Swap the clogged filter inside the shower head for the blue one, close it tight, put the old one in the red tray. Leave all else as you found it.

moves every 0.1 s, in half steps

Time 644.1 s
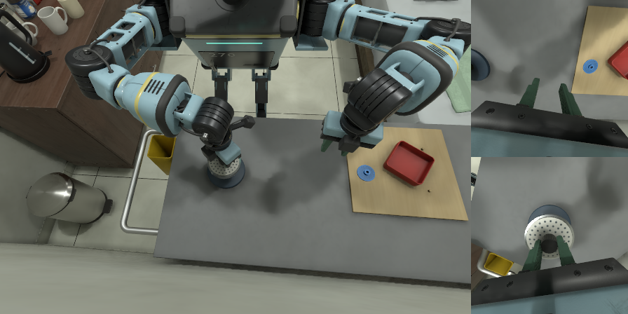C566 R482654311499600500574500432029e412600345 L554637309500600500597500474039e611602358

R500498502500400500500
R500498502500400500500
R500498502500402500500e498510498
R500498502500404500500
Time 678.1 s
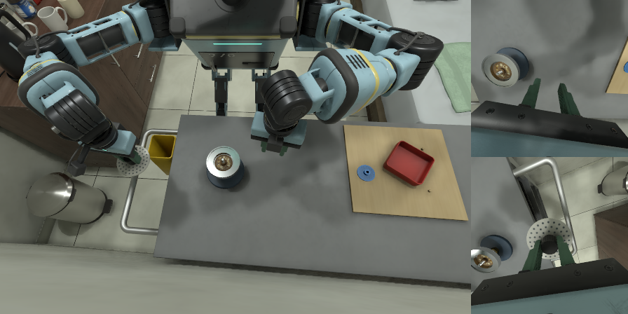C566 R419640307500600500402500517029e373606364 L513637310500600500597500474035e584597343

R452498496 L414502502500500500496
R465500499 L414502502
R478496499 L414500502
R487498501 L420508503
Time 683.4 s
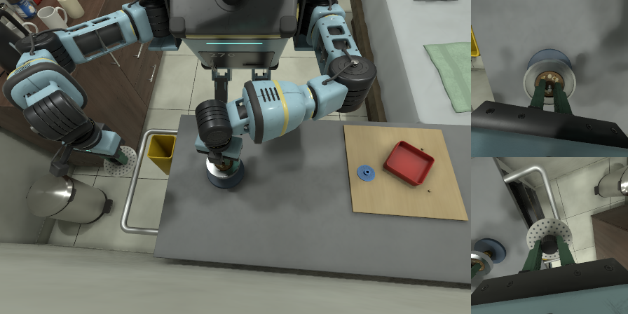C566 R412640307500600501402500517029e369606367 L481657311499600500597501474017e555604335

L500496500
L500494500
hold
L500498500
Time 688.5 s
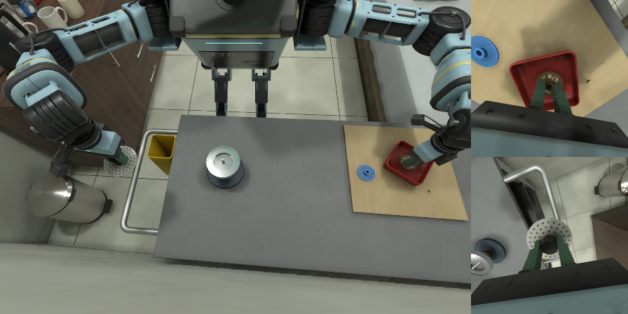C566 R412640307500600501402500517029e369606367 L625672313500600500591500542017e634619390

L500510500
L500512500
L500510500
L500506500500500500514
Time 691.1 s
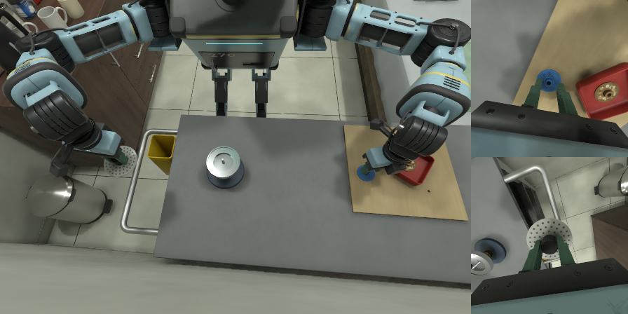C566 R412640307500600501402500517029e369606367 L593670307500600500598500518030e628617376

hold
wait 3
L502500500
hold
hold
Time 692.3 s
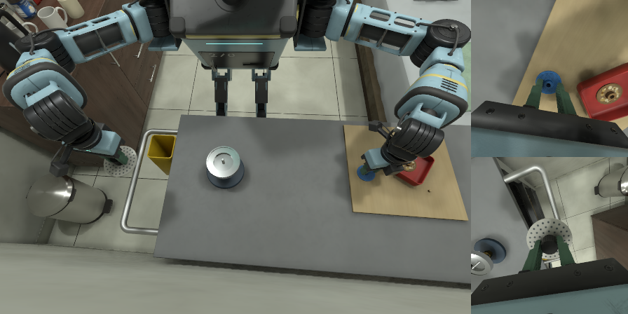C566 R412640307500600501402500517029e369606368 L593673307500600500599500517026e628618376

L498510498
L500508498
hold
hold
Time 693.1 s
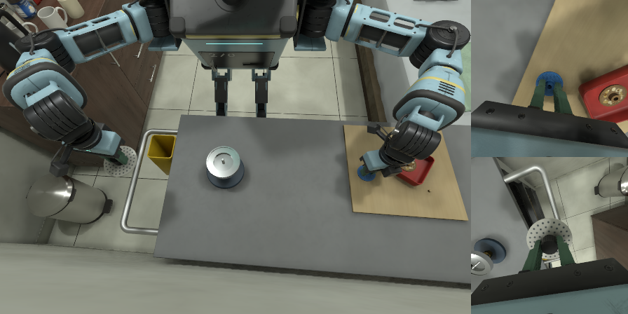C566 R412640307500600501402500517029e369606368 L593674307500600500599500517017e628618375

L500500500500500500494
hold
hold
hold
L500484500
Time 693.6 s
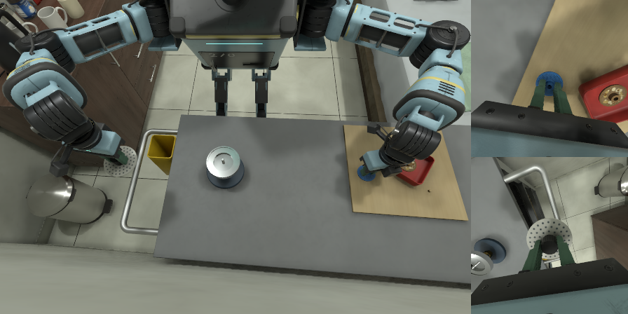C566 R412640307500600501402500517029e369606368 L593674307500600500599500517017e628618375

L498468502
Re500500500 L496448501e498478500
L488436499
L459440502500504500500
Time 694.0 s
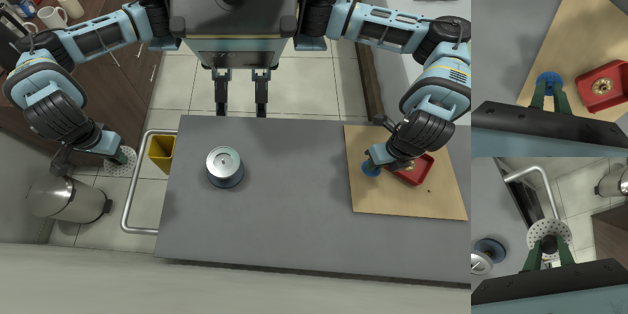C566 R412640307500600501402500517029e369606367 L590662307500600499599500517017e627614375

L432454502502508500500
L418470503502512500500
L413480504500512500500
L413488504500512500500e469482463
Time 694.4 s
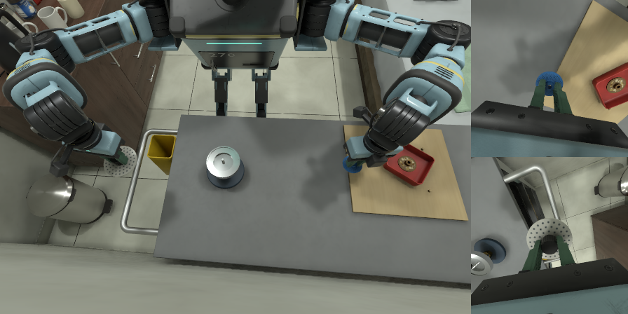C566 R412640307500600501402500517029e369606367 L572656308500600500600500508017e622611367

L411490504500512500500
L410488501500512502500
L410488501500512502500
L410488501500512500500
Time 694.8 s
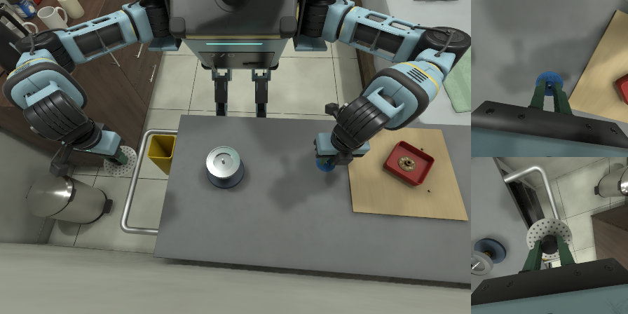C566 R412640307500600501402500517029e369606367 L552653308500600500600500499017e613608358

L412488502500512500500e448480458
L411488504500512502500
L409486503500512500500
L409484503500512500500
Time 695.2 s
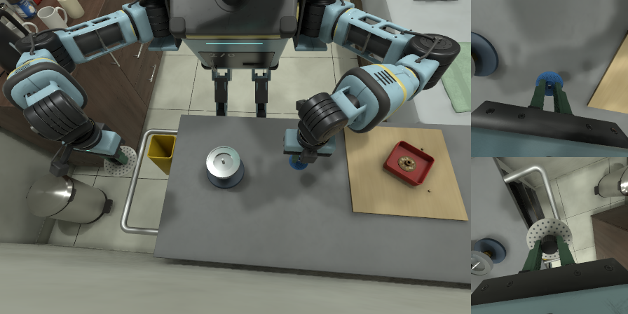C566 R412640307500600501402500517029e369606367 L533651309500600500599500490017e600604349

L407484503500512500500e432482465
L412486502500510502500
L412486502500512502500
L409486503500512500500
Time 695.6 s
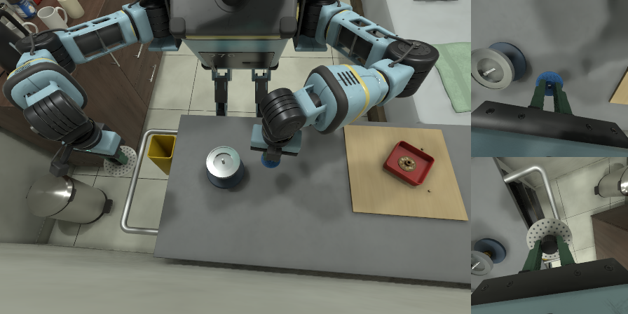C566 R412640307500600501402500517029e369606367 L513647309500600500598500481017e585601342

L409486503500512500500
L409486505500510500500e420484483
L413488506500508500500
L415492507
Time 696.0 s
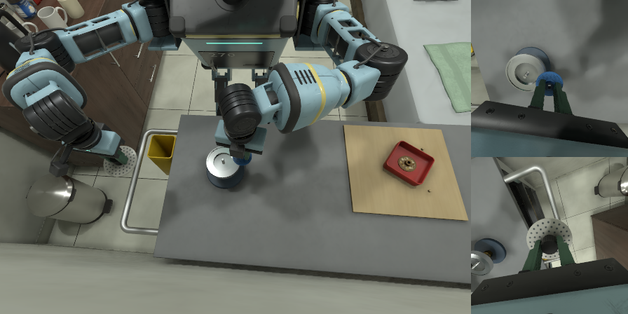C566 R412640307500600501402500517029e369606367 L493644311500600500597500474017e567598337

L423500506500502502500
L438510505
L456518503
L479524502
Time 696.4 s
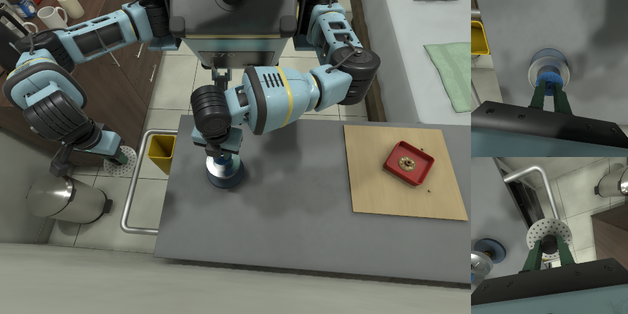C566 R412640307500600501402500517029e369606367 L481647312500600500597500474017e554599336

L496522499
L502514498
hold
hold
hold
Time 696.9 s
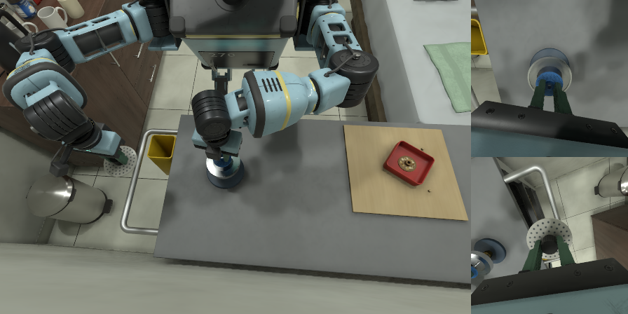C566 R412640307500600501402500517029e369606367 L481650311499600500597501474017e554601336

L502502500
L502504500
L502506500
L502506500
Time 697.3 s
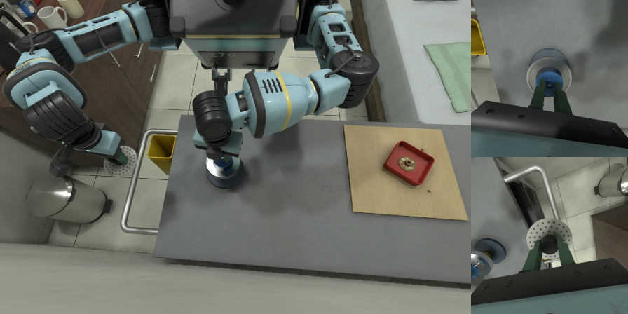C566 R412640307500600501402500517029e369606367 L482651311500600500597500474017e554601336

L500506500
L500504500
L500504502
L502506502
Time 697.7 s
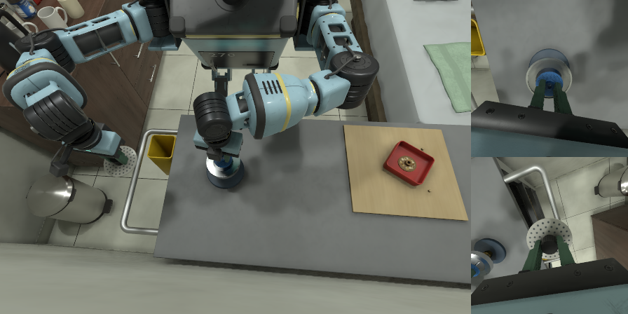C566 R412640307500600501402500517029e369606367 L482652312499600500597501474017e555602336

L500506500
L500508500
hold
hold
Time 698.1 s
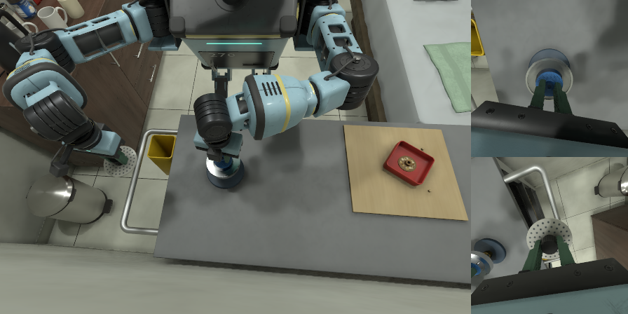C566 R412640307500600501402500517029e369606367 L481653312499600500597501474017e555602335

L502500500
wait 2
L502502498
L500506498
L500510500
L500510502
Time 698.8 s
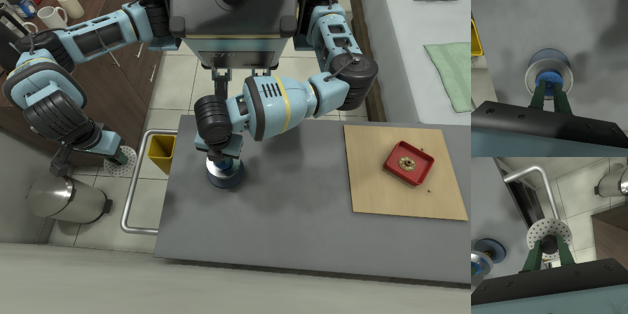C566 R412640307500600501402500517029e369606367 L482654311499600500597501474017e555603335

L500508502
L502510500
L502510500e500498500
L502510500
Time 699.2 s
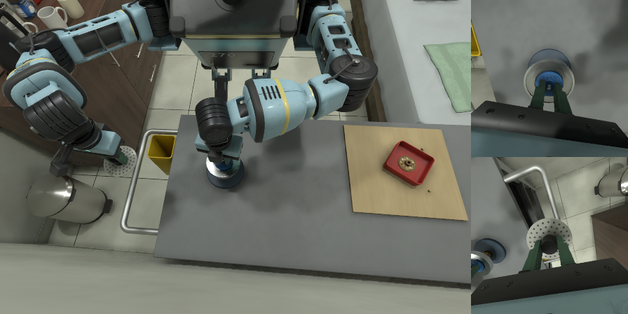C566 R412640307500600501402500517029e369606367 L481656311499600500597501474017e555604335

L500508500
L500510500
L500508500
L500508500
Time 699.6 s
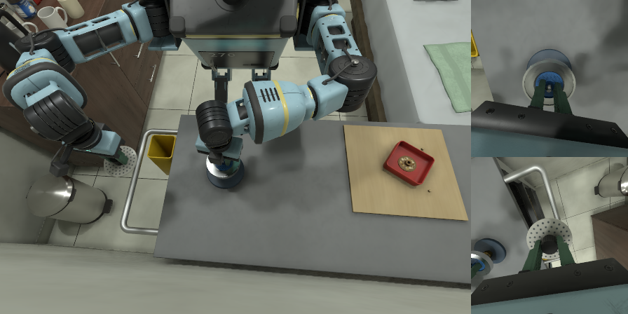C566 R412640307500600501402500517029e369606367 L481658311499600500597501474017e555604335

L500508500
L500506500
L500504500
hold
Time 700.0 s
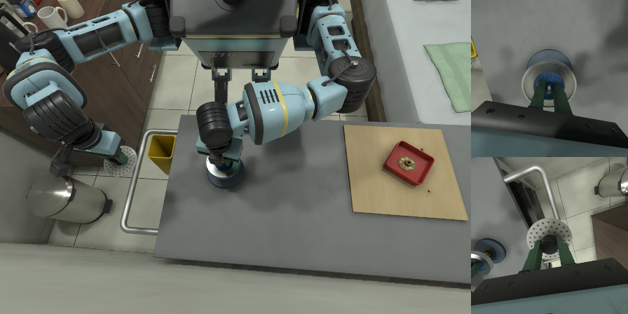C566 R412640307500600501402500517029e369606367 L481659311500600500597500474017e555605335

hold
hold
L500502500500500500514
L500502500500500500508
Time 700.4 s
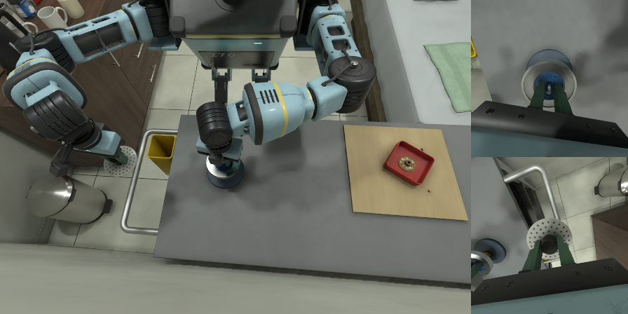C566 R412640307500600501402500517029e369606367 L481659311500600500597500474025e555605335

hold
hold
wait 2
L500494498
L500488498
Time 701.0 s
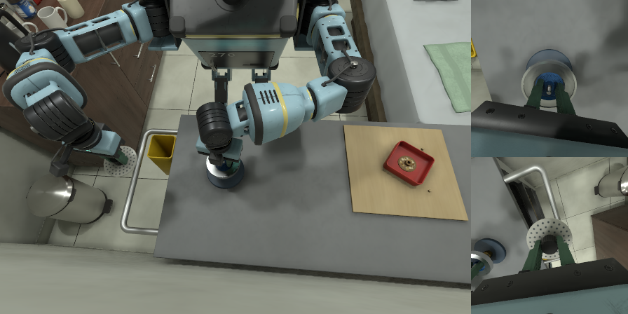C566 R412640307500600501402500517029e369606367 L482659311500600500597500474025e555605335

L500480500
L500474500
L498470500
L498470500
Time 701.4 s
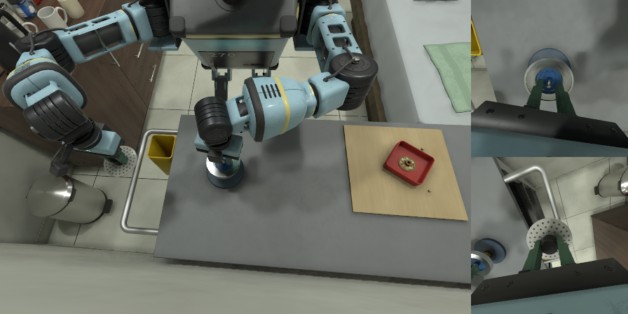C566 R412640307500600501402500517029e369606367 L481654311499600500597501474025e555602335

L500472500
L502474502
L502476502
L502480500
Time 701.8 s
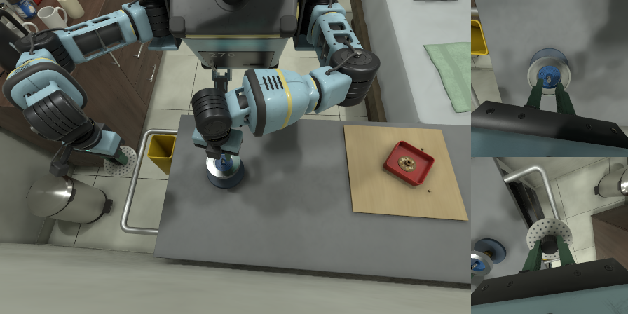C566 R412640307500600501402500517029e369606367 L482648311500600500597500474025e554600336

L500484500
L500490500
hold
L500498500
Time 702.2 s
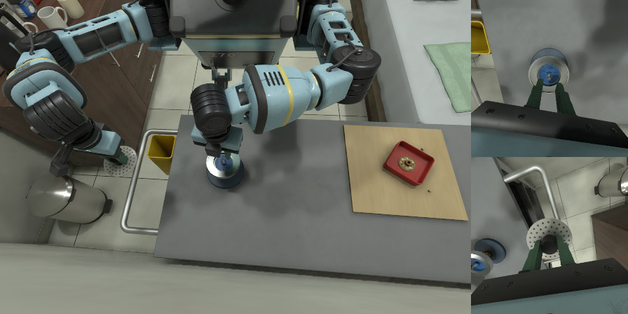C566 R412640307500600501402500517029e369606367 L482645311500600500597500474025e554599336

hold
L500500500
L502498500
L510490500
L520478500
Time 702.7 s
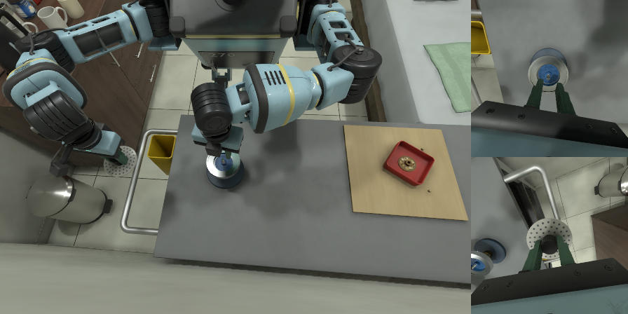C566 R412640307500600501402500517029e369606367 L482644311500600500597500474025e555598337

L537470500
L555468499
L572476499e565486512
R504500499 L584488497
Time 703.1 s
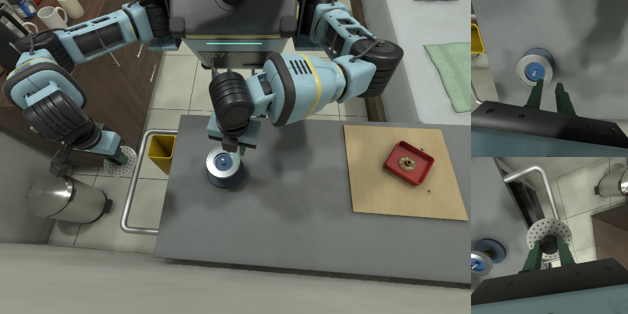C566 R412640307500600501402500517029e369606367 L494638311499600500597501474025e565595338

R516500501 L586498498
R530500502 L584500497
R548502504 L587502496
R564502505e525490479 L587500496e571504523
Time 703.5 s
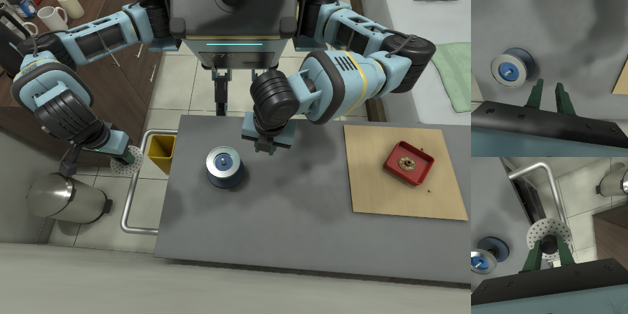C566 R418640307500600500402500517029e372606365 L513638311499600500597501474025e582597342

R578502506 L587500496
R585502506 L584500497
R585504506 L586502498
R587502504e548492467 L586498498
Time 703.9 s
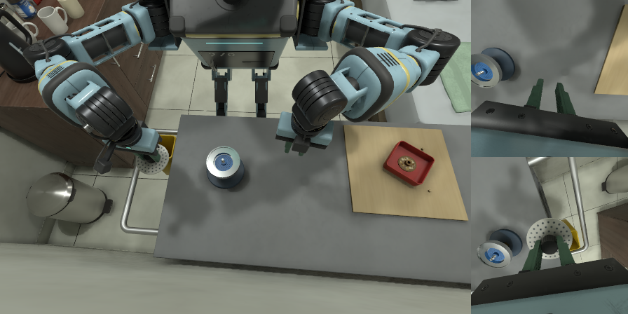C566 R436641308500600501402500517029e380605358 L532638310499600500597501474025e597599348

R587502504 L582500499
R585502504 L576500498e548506535
R583502503e555490473 L564502497
R585502506 L553500499
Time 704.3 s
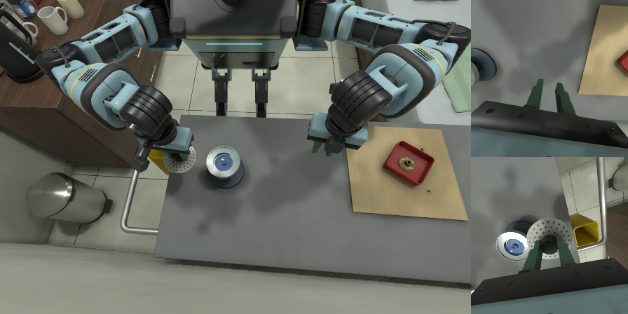C566 R455642309500600501401500517029e392603351 L549638309499600500597501474025e608601355

R582500507 L539498500
R580500507 L527498500
R577502504e559492482 L513500499
R571508503
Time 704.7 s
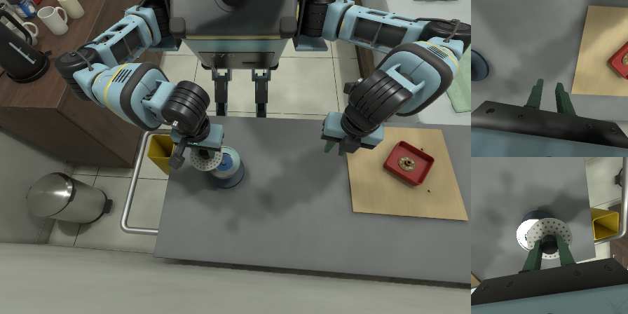C566 R473642310500600501402500517029e406601346 L555638309499600500597501474025e611602358

R553518503
R535528501
R516528499
R506526501
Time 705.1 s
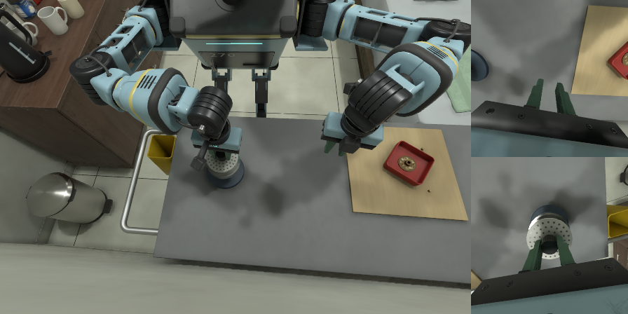C566 R481647311500600501402500517029e413604344 L555638309500600500597500474025e611602358

R500514500
R498504500
hold
hold
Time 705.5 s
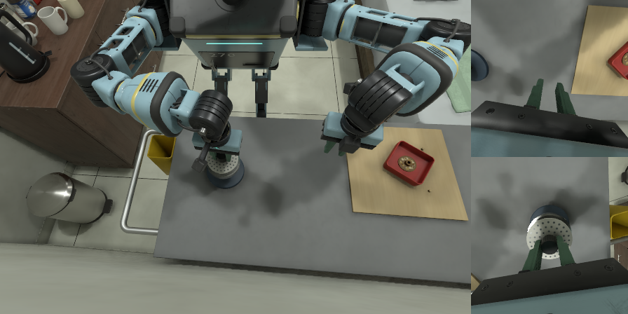C566 R481649311500600501402500517029e412605344 L555638309500600500597500474025e611602358

R500502500
R500504500
R500504500
R500504500
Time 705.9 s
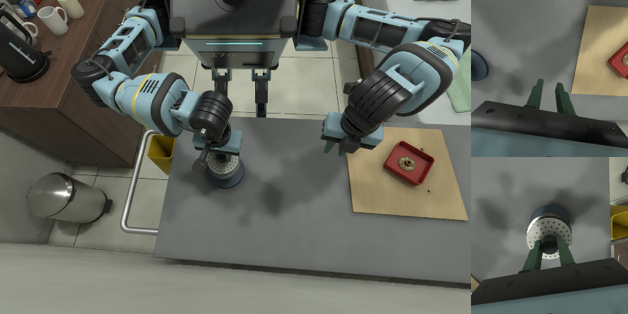C566 R481649311500600501402500517029e412605343 L555638309500600500597500474025e611602358

R500504500
R500506500
hold
R498504502
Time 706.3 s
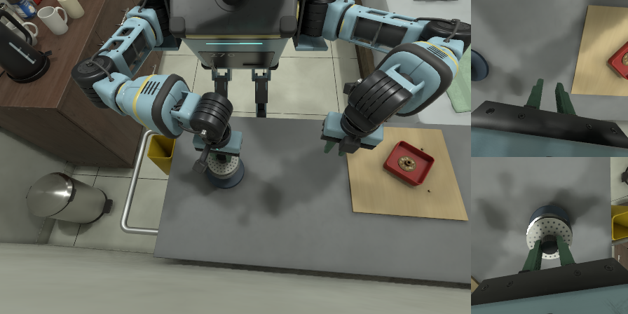C566 R481650311500600501402500517029e412606343 L555638309500600500597500474025e611602358

R498504502
R500506500
R502504500
R502504502
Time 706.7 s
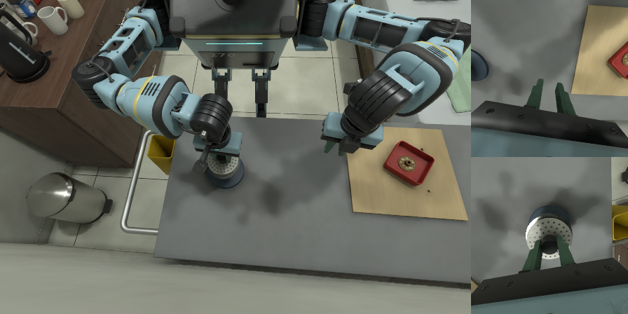C566 R481652311500600501402500517029e412606343 L555638309500600500597500474025e611602358

hold
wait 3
R500502500
R500504500
R500504500
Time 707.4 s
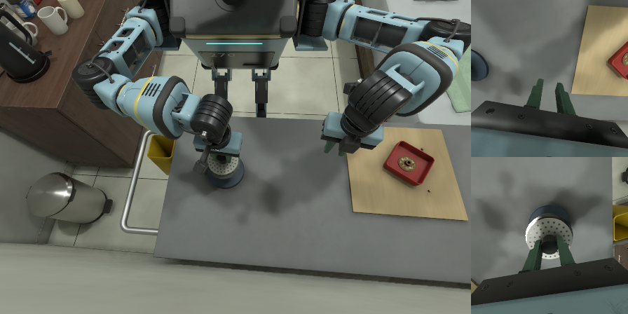C566 R481652311500600501402500517029e412607343 L555638309500600500597500474025e611602358

R500504500
R500504498
R500504500
R500504500
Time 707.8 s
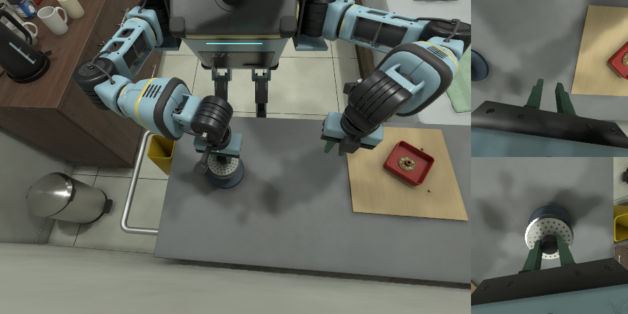C566 R481653311500600501401500517029e412607343 L555638309500600500597500474025e611602358

R500504500
R500504500e498496502
R500502500
hold
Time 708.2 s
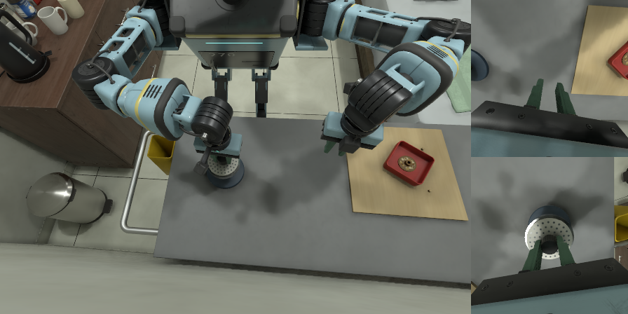C566 R481654311500600501402500517029e412607343 L555638309500600500597500474025e611602358

hold
hold
R500502500500540500500
R498502500500580500500e498494502
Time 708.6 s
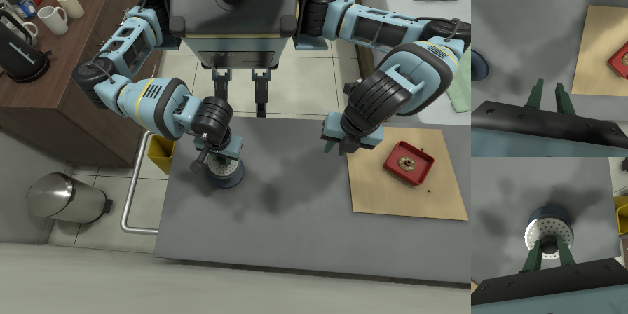C566 R481654311500600501407500537029e412607343 L555638309500600500597500474025e611602358

R498502502500592500500
R498502502500592500500e497488503
R498502500500594500500
R498502502500594500500 L500498502
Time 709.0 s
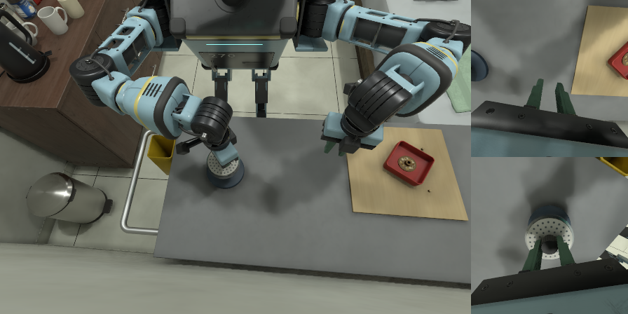C566 R481654311501600500453500588029e411604344 L555638309500600500597500474025e611603358

R498502502500594500500e500488502
R498502502500594500500
R500502502500594500500
R499502504500594500500e499486504
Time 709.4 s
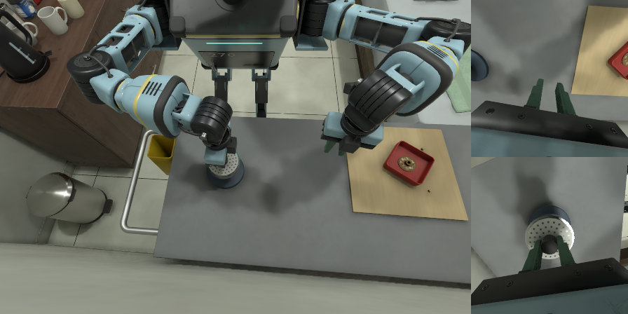C566 R481654311501600500523500597029e411603344 L555638309500600500597500474025e611602358

R499502504500594500500
R499502504500594500500
R499502504500594500500e504486503
R501502504502594500500
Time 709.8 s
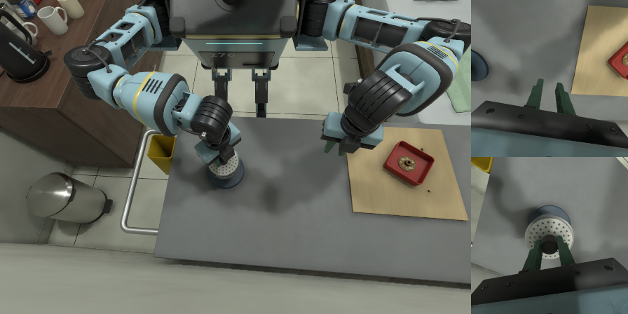C566 R481654311500600499581500559029e411599345 L555638309500600500597500474025e611602358

R501502504502592500500e503484505
R501502504502594500500
R501502504502592500500
R501502504500592500500e503484505
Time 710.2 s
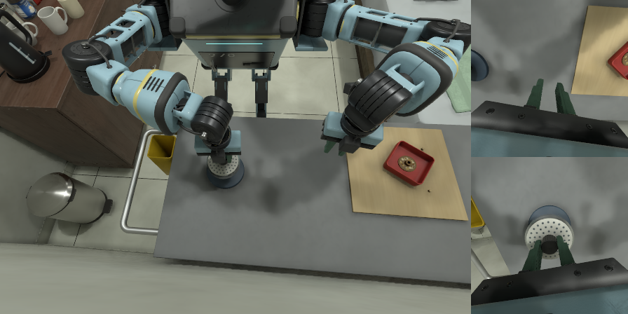C566 R481654311500600499600500492029e412596346 L555638309500600500597500474025e611602358

R503502505500592500500
R503502505502594500500e505482505
R503502505502594500500
R503502505500592500500
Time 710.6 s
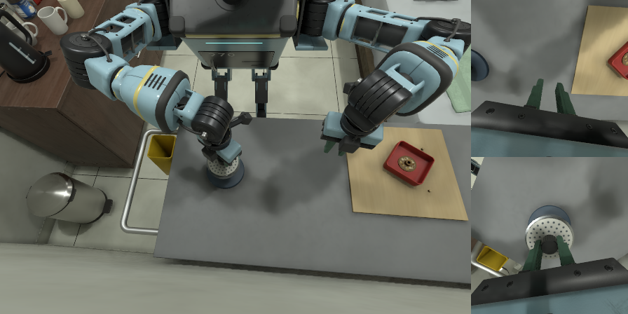C566 R481654311499600499570500428029e413592347 L555638309500600500597500474025e611602358

R504502503500594500500e507482508
R504502503500592498500
R504502503500594498500e509480508
R504502501500588500500
